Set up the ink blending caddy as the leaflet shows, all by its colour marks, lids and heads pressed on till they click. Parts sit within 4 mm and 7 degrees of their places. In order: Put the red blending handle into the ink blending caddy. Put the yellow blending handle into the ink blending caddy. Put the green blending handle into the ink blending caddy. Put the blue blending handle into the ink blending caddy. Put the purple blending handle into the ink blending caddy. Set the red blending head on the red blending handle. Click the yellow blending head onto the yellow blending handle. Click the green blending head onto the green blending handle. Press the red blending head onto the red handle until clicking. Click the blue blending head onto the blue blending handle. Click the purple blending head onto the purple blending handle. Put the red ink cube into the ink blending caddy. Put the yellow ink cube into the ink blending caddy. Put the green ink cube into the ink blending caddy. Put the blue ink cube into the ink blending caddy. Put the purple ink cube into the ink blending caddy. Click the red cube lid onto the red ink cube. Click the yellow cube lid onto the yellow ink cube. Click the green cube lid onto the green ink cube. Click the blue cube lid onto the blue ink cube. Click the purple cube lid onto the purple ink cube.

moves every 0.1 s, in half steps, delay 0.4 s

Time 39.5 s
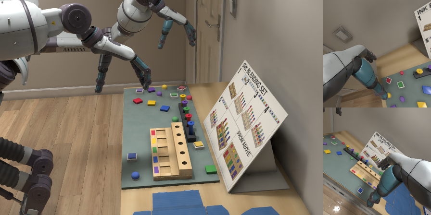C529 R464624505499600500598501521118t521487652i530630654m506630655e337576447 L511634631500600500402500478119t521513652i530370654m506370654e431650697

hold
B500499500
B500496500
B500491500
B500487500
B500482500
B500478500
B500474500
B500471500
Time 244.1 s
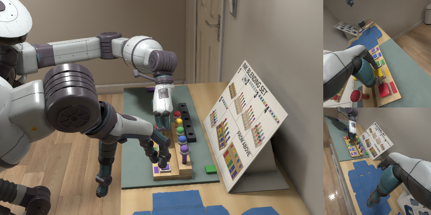C529 R479624397499600500574501567118t521486652i530630654m506630655e356601364 L493680525500600498491502600017t521470654i523419655m508446590e437639648

L500508500
hold
hold
hold
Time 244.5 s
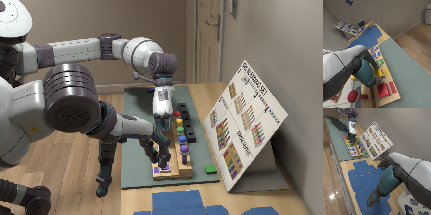C529 R479624397499600500574501567118t521486652i530630654m506630655e356601364 L493683525500600498491502600017t521470654i523419655m508446590e437640648

L500506500t501491498i501508498m500500499
L500508500t502481495i503517495m500500497
L500508500t503472492i505526492m500500496
L500510500t503472491i505527491m500500496
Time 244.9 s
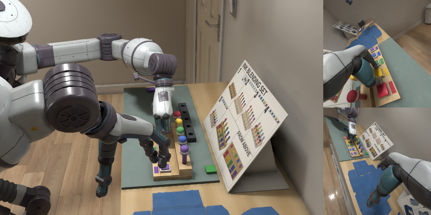C529 R479624397499600500574501567118t521486652i530630654m506630655e356601364 L493683525500600498491502600017t521470654i523419655m508446590e437641648

L500512500m500500496
L500512500m500500496e500496500
Lt503473492m500500496e500496500
L500512500502500499500m500500497
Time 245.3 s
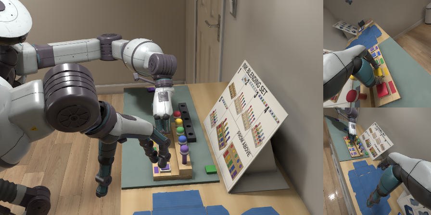C529 R479624397499600500574501567118t521486652i530630654m506630655e356601364 L493683525500600498491502600014t521467653i525420655m509446586e436641648

Lm500499497
hold
hold
L500506500
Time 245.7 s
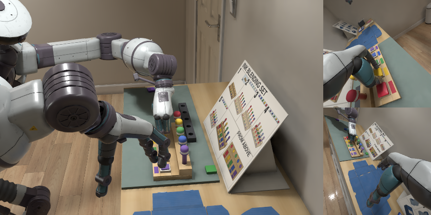C529 R478624397499600500574501567118t521486652i530630654m506630655e356601364 L493684525500600498491502600014t521467653i525420655m509446581e436640648

L500500500
L502498499
L500496497
L499496498
Lt504472492m500499500
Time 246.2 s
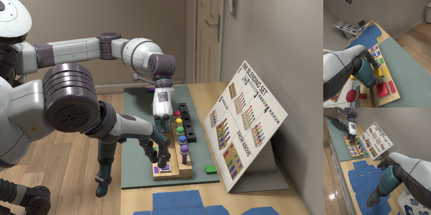C529 R478624397499600500574501567118t521486652i530630654m506630655e356601364 L493684525501600498490502600014t521467653i525420655m509445579e436640648

L500498500
hold
hold
hold
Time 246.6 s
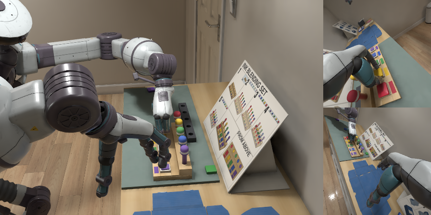C529 R479624397499600500574501567118t521486652i530630654m506630655e356601364 L493683525500600498490502600014t521467653i525420655m509445579e437640648

L500502500
L500504500t505472492
L500506500
L500508500t504479494i501520493
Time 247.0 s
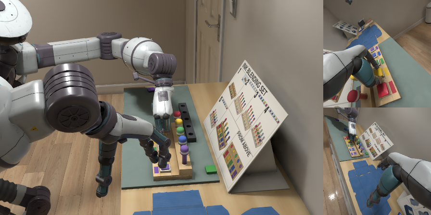C529 R479624397499600500574501567118t521486652i530630654m506630655e356601364 L493683525500600498491502600015t521467653i525420655m509444579e436640648

Lt501493498i500507498
Lt499500500i501500500
Lt500501500i501499500
hold
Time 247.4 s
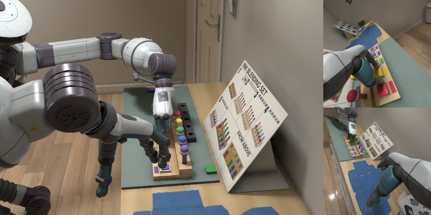C529 R479624397499600500574501567118t521486652i530630654m506630655e356601364 L493683525500600498491502600015t522467653i525420655m509444579e436640648

Li500499500
Lt500502500i500497500
Lt500503500i500497500
L500500500t500504500
L500488500
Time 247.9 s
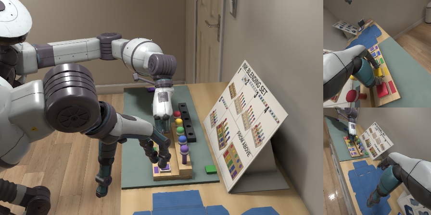C529 R479624397499600500574501567118t521486652i530630654m506630655e356601364 L493684525500600498491502600018t521470653i525418655m509444579e436640648

L502472499t501504500
L505446496
L511424488t500499500i499499500m500501504e513458484
L527410473i498499500m500502508e523446465
